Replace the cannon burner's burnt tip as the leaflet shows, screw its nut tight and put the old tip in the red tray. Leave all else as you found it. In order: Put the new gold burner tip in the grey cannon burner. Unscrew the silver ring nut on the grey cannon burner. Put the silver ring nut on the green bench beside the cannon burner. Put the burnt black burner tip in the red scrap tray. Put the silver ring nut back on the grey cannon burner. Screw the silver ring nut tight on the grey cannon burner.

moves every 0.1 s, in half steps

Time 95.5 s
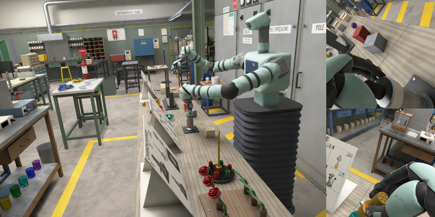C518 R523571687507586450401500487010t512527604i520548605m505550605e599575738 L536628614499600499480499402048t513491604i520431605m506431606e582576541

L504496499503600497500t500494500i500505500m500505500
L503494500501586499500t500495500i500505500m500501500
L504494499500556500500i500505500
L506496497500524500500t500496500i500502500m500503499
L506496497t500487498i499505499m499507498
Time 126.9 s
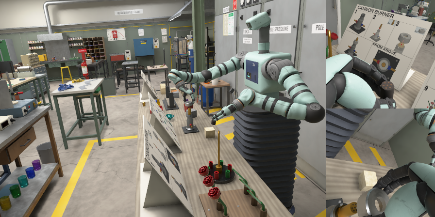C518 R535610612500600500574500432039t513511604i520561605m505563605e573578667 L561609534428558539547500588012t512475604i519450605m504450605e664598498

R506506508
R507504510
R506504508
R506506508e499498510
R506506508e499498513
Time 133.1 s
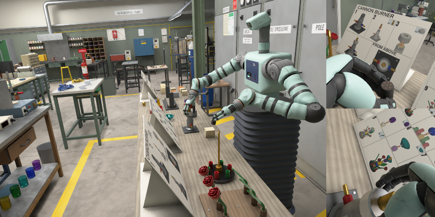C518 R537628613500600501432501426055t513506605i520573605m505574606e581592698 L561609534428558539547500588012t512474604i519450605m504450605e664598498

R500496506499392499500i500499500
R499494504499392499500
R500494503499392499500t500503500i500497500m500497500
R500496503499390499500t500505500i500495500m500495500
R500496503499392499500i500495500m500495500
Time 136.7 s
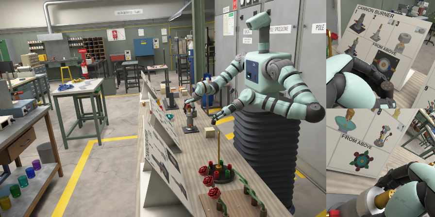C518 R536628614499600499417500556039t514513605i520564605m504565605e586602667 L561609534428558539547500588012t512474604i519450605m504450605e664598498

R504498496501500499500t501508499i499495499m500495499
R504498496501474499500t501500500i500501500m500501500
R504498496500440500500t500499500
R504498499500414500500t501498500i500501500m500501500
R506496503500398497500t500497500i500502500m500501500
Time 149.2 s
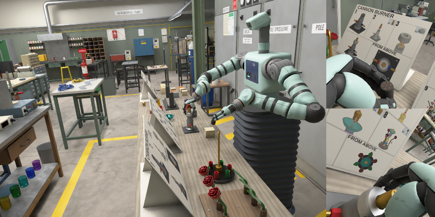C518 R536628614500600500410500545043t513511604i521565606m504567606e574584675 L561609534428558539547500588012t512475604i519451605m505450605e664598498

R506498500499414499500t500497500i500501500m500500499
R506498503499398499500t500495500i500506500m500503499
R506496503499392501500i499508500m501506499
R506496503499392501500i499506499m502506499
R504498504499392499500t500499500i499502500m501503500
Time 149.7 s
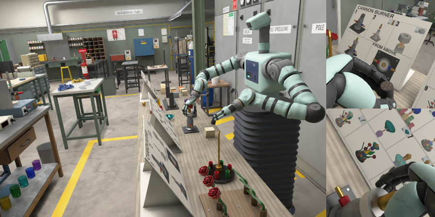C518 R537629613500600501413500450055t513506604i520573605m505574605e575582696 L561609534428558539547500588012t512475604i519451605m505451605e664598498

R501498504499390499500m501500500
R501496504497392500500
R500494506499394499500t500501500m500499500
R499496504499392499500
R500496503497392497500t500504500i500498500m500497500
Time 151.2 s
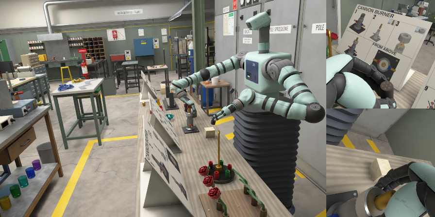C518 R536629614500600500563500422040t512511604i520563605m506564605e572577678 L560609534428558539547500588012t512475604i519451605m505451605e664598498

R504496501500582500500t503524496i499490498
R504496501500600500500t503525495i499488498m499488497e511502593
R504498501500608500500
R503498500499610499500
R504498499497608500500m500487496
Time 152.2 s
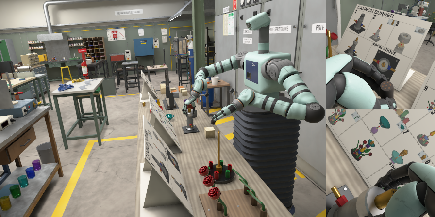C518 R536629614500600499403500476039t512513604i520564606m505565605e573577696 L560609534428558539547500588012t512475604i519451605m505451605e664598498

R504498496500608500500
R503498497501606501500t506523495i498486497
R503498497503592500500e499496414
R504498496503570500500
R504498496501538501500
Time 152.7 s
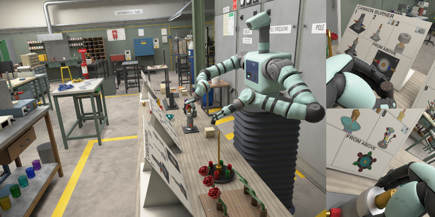C518 R536629614499600500416500554039t512513604i520564606m505565605e572578675 L561609534428558539547500588012t512475604i519451605m505451605e664598498

R504498496500512500500
hold
hold
R503496500500500500500
hold
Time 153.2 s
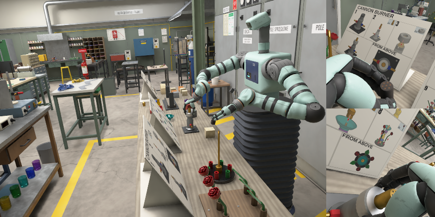C518 R536629614499600499417500556039t513513604i520564606m505564605e572578674 L561609534428558539547500588012t512475604i519451605m505451605e664598498

hold
hold
R503498497500504500500t504520496i498488498m500488497
R504498496500502500500t502508499i499495499m500495499
R504498496501474499500t500499500i500501500m500501500
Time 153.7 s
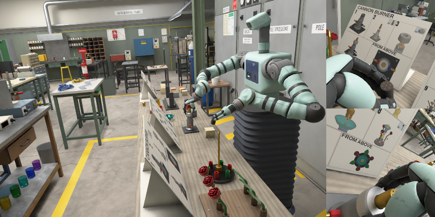C518 R536629614499600500416500554040t513513604i520565606m505565605e572578674 L561609534428558539547500588012t512475604i519451605m505451605e664598498

R504498496501440499500m500501500
R506498497500414500500t500498500i500501500m500501500
R506498500499398501500t500497500i500501500m500501500
R506496503497392500500t500495500i500504500m500503500
R504496504499390499500t500494500i500507500m501506500e507482578
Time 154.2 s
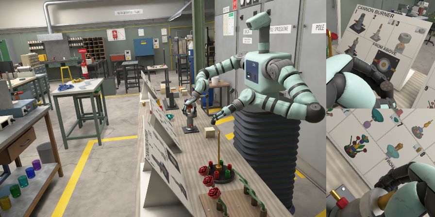C518 R537629613500600500405500470048t513508604i520569606m505570606e574580692 L561609534428558539547500588012t512475604i519451605m505451605e664598498

R504496504500390500500t500496500i500505500
R503498506500392500500t500498500m501502500
R500498506499392499500
R499496504499392499500
R497494503497392500500t500501500
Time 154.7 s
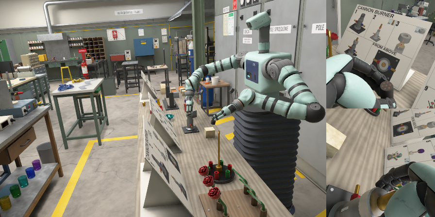C518 R537629614499600502478502402055t513506604i520572606m506573606e574574701 L561609534428558539547500588012t512475604i519451605m505451605e664598498

R500494503496392499500t500504500i500499500m500497500
R503494503497392497500t500506500i500497500m500495500
R503496503499394499500m500495500
R503496500499408499500t500505500i500497500m500495500
R503496500500430500500t499500500i500496500m500494500
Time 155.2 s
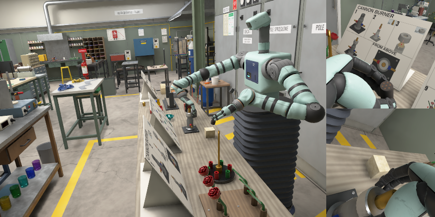C518 R536629614500600499566499424045t513510605i520569606m506567606e572577681 L560609534428558539547500588012t512475604i519451605m505451605e664598498

R504496501500460500500t500499500i500496500m500494500
Ri500495500m500497500
Ri500495499m500500499
R503496503503504500500i500494499
R503496503503528500500i500497500
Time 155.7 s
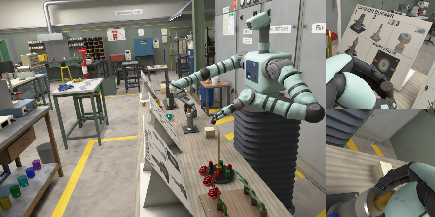C518 R537629614500600500571500429043t513508604i520563605m506565605e572576675 L561609534428558539547500588012t512475604i519451605m505451605e664598498

R503496503500556500500t500510499i500496499m500494499
R503498503500582500500t501519498i499492499m499490498
R501498501500600500500t502525496i499489498m499488497e510500595
R501498501499608501500
R503498503497608500500t503525495i498487497m500487496
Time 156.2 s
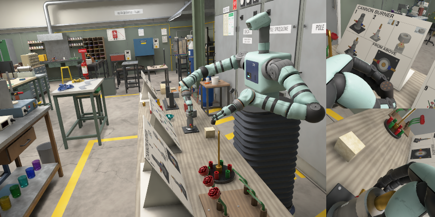C518 R536629614500600502492502400039t512511605i521562605m505563605e573576697 L561609534428558539547500588012t512475604i519451605m505451605e664598498

R504498501497606500500t503524495
R506498500497604500500
R506498500497604500500
R504498501499608501500
R503498500499610501500t506523495
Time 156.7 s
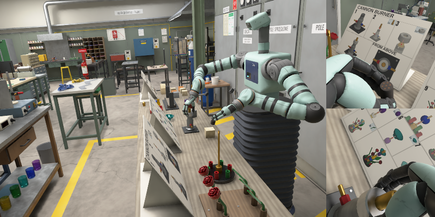C518 R536629614501600500411501454039t511512604i520562605m506564605e573572699 L560609534428558539547500588012t512475604i519451605m505451605e664598498

R504498499499610501500
R504498499500610500500
R504498499503606500500
R504498499501592501500
R506498497501572501500
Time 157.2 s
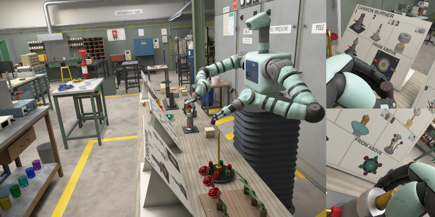C518 R535629614500600499411500545039t511512604i520563605m506564605e571575678 L560609534428558539547500588012t512475604i519451605m505451605e664598498

R506496497501542501500t506523495m499485496
R506496497500516500500
Rt508522496i498486497
hold
R504496501500500500500
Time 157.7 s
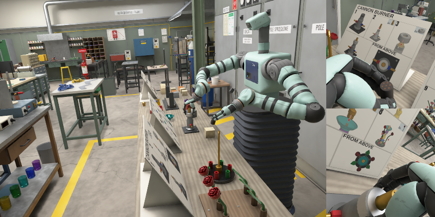C518 R535629614499600499417500556039t511512604i520563605m505565605e571574673 L560609534428558539547500588012t512475604i519451605m505451605e664598498

Rt509522495
hold
hold
R504496499500504500500t507521496i498487497m500486496
R506496497500508500500t503509499i499494499m500494499
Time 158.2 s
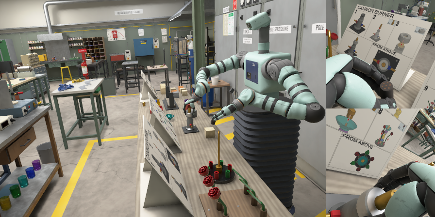C518 R535629614499600500418500557039t512512604i520563605m505564605e571574673 L560609534428558539547500588012t512475604i519451605m505451605e664598498

Rt499500500i500501500m500501500
R506498497500496500500t500499500
R506498497500462500500t500498500i500501500m500501500
R506498500499428499500t501497500i500501500m500501500
R506496503500406500500t500495500i500503500m500502500
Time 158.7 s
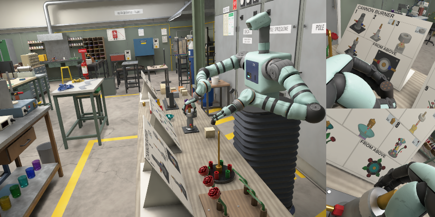C518 R536629613500600500403500524046t512510604i520567606m505569606e571576680 L561609534428558539547500588012t512475604i519451605m505451605e664598498

R504496504500398500500t501504500i499500500m501499499
R504498504500404500500t501506500i500499500e507494575
R503496503499418501500t501506500i500499500m500499500
R501496501497452500500t501505500
R501496501497484500500i500497500m500497500
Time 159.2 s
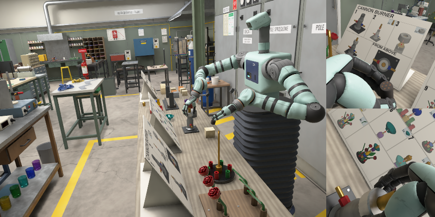C518 R537629613500600500410500457042t513513605i520567606m505569606e573575696 L561609534428558539547500588012t512475604i519451605m505451605e664598498

Rt501514498i499493499m500493498
Rt501522495i499489498m500489497
R500498503t501523494m500489497
R500498503500506500500t501524494i499489498m500488497
R500498503500534500500
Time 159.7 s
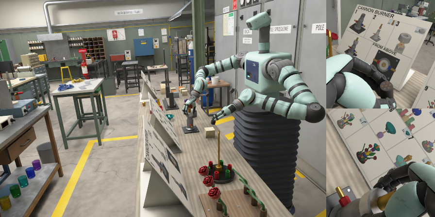C518 R537629613500600500408500461038t513515604i520563605m506567605e573576697 L561609534428558539547500588012t512475604i519451605m505451605e664598498

R497498503500568500500
R497498503501592499500t503524494e492504429
R499498504500602500500
R500498506501598501500t508524494m498487497
R501498507501584501500t511524494m498486497
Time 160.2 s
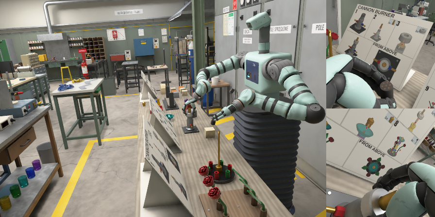C518 R536629612500600499410500543037t509516604i522562605m506568605e572577679 L560609533428558539547500588012t512475604i519451605m505451605e664598498

R503496508501550501500
hold
R507496510500504500500
hold
Rt503516497i498494499m499488498
R507496510t501505499i499498499m499496499
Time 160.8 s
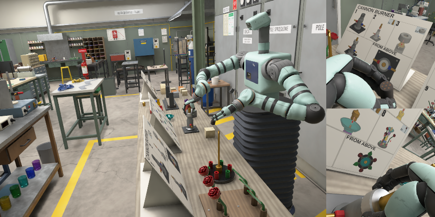C518 R535629612499600500417500555035t514517604i522562605m506568605e572576673 L560609534428558539547500588012t512475604i519451605m505451605e664598498

R507494510t500499500i500501500m500501500
Rt499499500m500501500
R504492504t499499500i499500500m500502500
R503480503t499499500i499501500m500502500
R503460503t499494500i499505500m500505500
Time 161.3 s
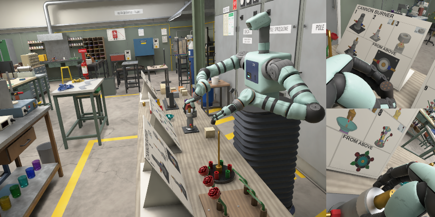C518 R536627614500600500417500556042t514513605i522566605m506571605e572575674 L561609534428558539547500588012t512475604i519451605m505451605e664598498

R503428514t498487500i499511500m500510500
R504408533499502501500t499489500i498510500m499508500
R507428575493504504500t499494500m499503500
R511462616484506510500i499501500m499498500
R514484639470502518500m500497500
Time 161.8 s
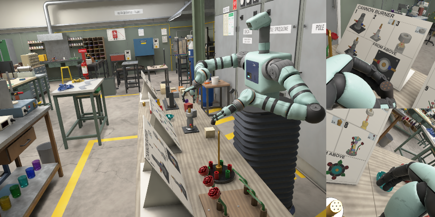C518 R537610628494600493419499558062t513502605i520576605m505578606e570563692 L561609534428558539547500588012t512475604i519451605m505451605e664598498

R514496644458496525500e573552695
R514500639449490531500
R516500629445486535500
R514498610445482535500
R510498589450480533500
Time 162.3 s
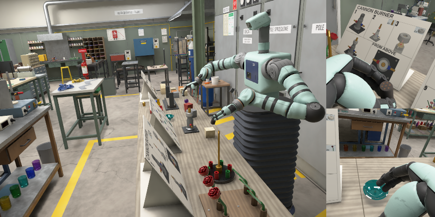C518 R539609662471580447413502550061t512502605i520576605m506576606e602572742 L561609534428558539547500588012t512475604i519451605m505451605e664597498

R508498559463484523500
R507498535476490513500
R503500517487494507500 Lt502485495i499505498
hold
hold
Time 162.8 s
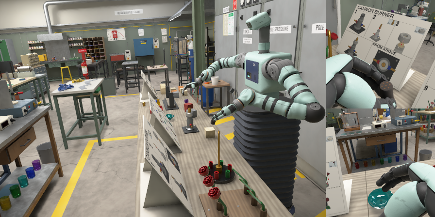C518 R540609671468564430409500542061t512502605i520576605m506576606e618569751 L561609534428558539547500588012t513474604i519450605m505450605e664598498

hold
hold
B500496500
B500489500
B501482500
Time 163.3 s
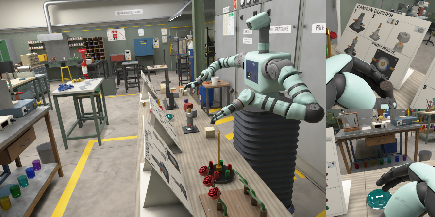C518 R540609673468564430409500542061t512502605i520576605m506576606e618569753 L560609536428557539547500588012t513474604i519450605m505450605e664598500

B501475501
B501468501
B501461501
B502455501
B502450501
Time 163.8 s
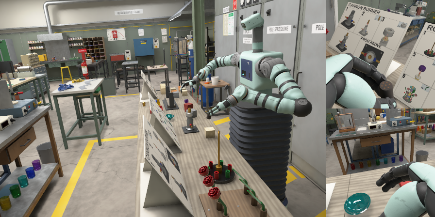C518 R538609694468564430409500542061t512502605i520576605m506576606e616569772 L559609557428558538547500588012t513474604i519450605m505450605e662598519

B502445501
B502441501
B502437501
B502434501
B503432501
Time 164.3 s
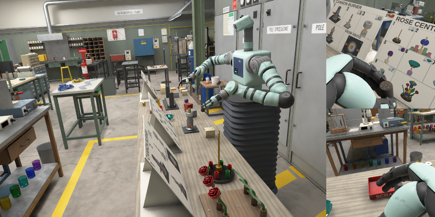C518 R534609728468564430409500541061t512502605i520576605m506576606e612569805 L555609592428558538547500588012t513474604i519450605m505450605e659598552

B503430501
B502430501
Lt500485495 B502430501
B503431501
B503433501
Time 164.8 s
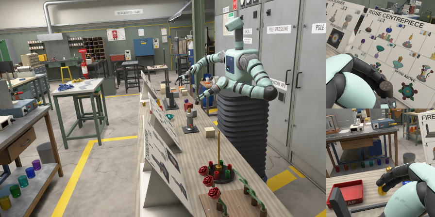C518 R530609767468564430409500541061t512502605i520576605m506576606e607569844 L552609630428558538546500589012t512474604i519450605m505450605e656598591

B502436501
R503496497 B502440501
B502444501
B502448501
L503498494501500501500 B502454501
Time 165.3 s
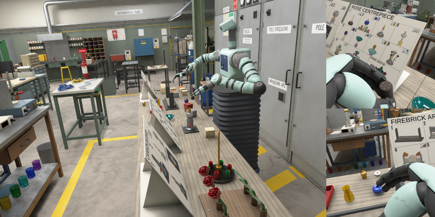C518 R526609798469564429409500540061t512502605i520576605m506576606e603569876 L548608662427558537546500589012t512474604i519450605m505450605e653598624

B501460501
B501466501
B501473501
B501480500
B501487500
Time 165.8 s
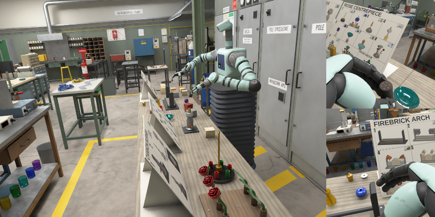C518 R524609813469564429408500540061t512502605i520576605m506576606e601569893 L547608677427557537546500589012t512474604i519450605m505450605e651598641

hold
hold
hold
hold
hold
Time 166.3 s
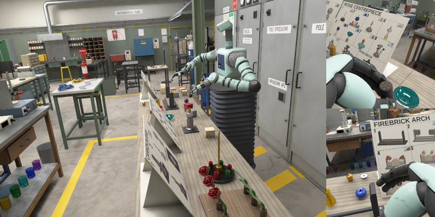C518 R524609813469564430408500540061t512502605i520576605m506576606e601569895 L547609676427557538546500589012t512474604i519450605m505450605e651598642

hold
hold
hold
hold
L499498501499506499500
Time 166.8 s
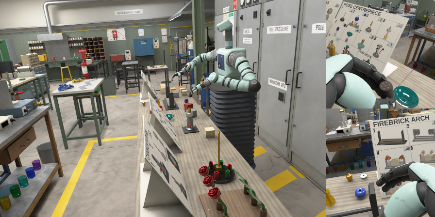C518 R524609813469564430408500540061t512502605i520576605m506576606e601569895 L547609677427557538546500589012t512474604i519450605m505450605e651598642

L492498506497516497500
L482498513497528494500
L472498520496538493500
L465498521494546492500
L463498523492552492500
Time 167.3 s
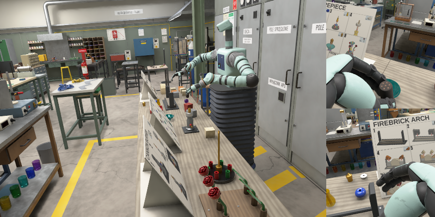C518 R524609813469564430408500540061t512502605i520576605m506576606e601569895 L539610682447564556573500568012t512474604i519450605m505450605e644586636

L462496524489552492500
L462496524489552492500
L462496524490552493500
L462496524490552496500
L462496524489552497500
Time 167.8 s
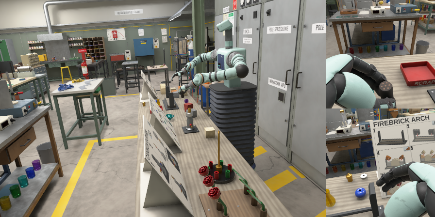C518 R524609813469564430408500540061t512502605i520576605m506576606e601569895 L529611690483573566597500526012t512474604i519450605m505450605e626568633

L459494524487550499500
L460494528486552500500
L460496531486552500500
L462498533487552501500
L462498533487552504500
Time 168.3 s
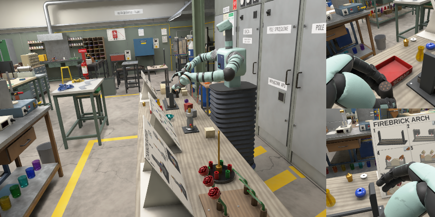C518 R524609813469564430408500540061t512502605i520576605m506576606e601569895 L519612697514581557597500477012t512474604i519450605m505450605e606573640

L460498534487552504500
L462498533487550504500
L462498533487550507500
L462498533487550510500
L466498531490546510500
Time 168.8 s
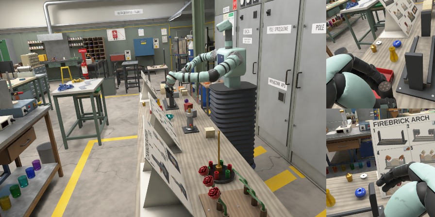C518 R524609813469564430408500540061t512502605i520576605m506576606e601569895 L508613706531588536575500434012t512474604i519450605m505450605e584576658

L470498527492542508500t502485496i500505499
L477498520493530507500
L487498513494518506500
L499498504497508503500
hold
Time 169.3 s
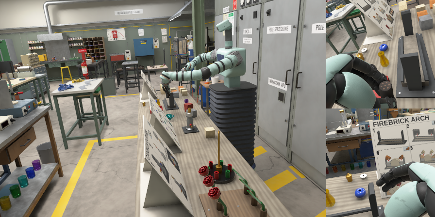C518 R524609814469564429408500540061t512502605i520576605m506576606e601569895 L503614710534591525559500419012t513474605i520450605m505450605e573574672

L503496497
hold
hold
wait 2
L504496499
L504496496
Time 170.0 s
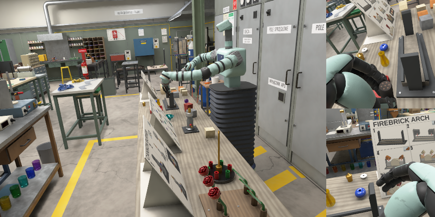C518 R524609813469564429408500540061t512502605i520576605m506576606e601569895 L503614709534591525560500420012t513474605i520450605m505450605e573574672

hold
hold
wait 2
R503496500
R503494500e497502500 L504494499e499502496
Re496504501 Le497508492
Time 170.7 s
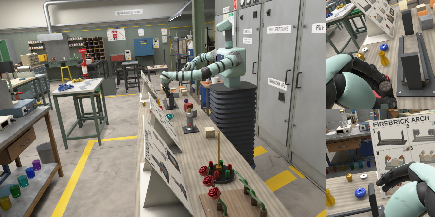C518 R524609814469564429408500540061t512502605i520576605m506576606e601569895 L503613709534591525560500420012t513474605i520450605m505450605e573574671

Re494506503 Le496516490
R501494499e494504503 Le496518490
Re494506503 L503494500e494520489
Re494506503 Le494520486
Re494506503 Le493524487
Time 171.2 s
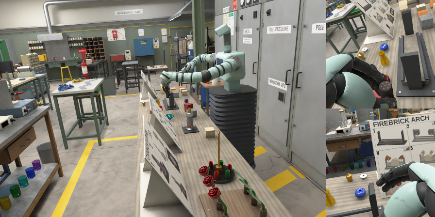C518 R524609814469564430409500540061t512502605i520576605m506576606e600570896 L503614709534591525560500420012t513474605i520450605m505450605e573579667

Re496506501 Le492524489
Re497506500 Le492522489
Re497506500 Le490522490
R503496500e497506500 L503494500e492520492
Re499506499 L503496500e492518494
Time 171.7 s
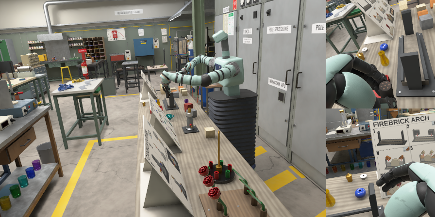C518 R524609813469564430409500540061t512502605i520576605m506576606e600571896 L503613709534591525560500420012t513474605i520450605m505450605e571586662

Re499506499 Le492516497
R503498500e499506499 L503498500e493514499
R503500500 Le494508500
hold
hold
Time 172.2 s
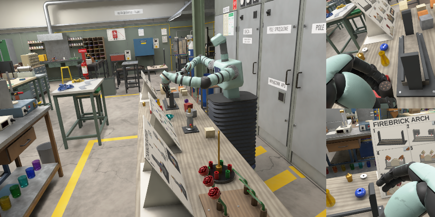C518 R524609813469564430408500540061t512502605i520576605m506576606e600571896 L503613709534591526560500420012t513474605i520450605m505450605e570588661

Li499506498
hold
hold
R501498499 L499500504497494503500
L490502510494484506500t502487496m499507497
